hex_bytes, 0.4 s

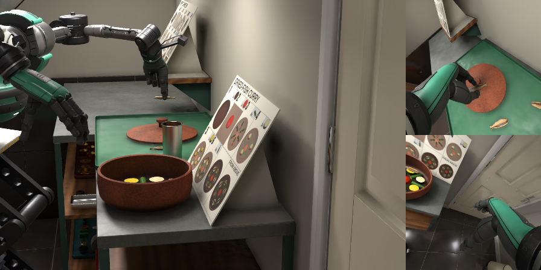R -289 334 1197, 1 100 0, 100 -1 -9, 96, tips 15 -12 123, 21 106 124, 4 106 125, -13 107 122, -28 104 102. L -121 424 2007, 14 99 -4, 0 -4 -100, 6, tips 15 -32 125, 16 -61 126, 6 -45 63, -10 -43 56, -22 -42 51. Base. Camera 582, 0 27 96, 100 0 0

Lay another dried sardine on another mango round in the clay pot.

8008008008008008000008008008008008008008008008008008008008008008007A6DCD7C37A77F5901FFF800800800800800800800800800800800800800800800800800800
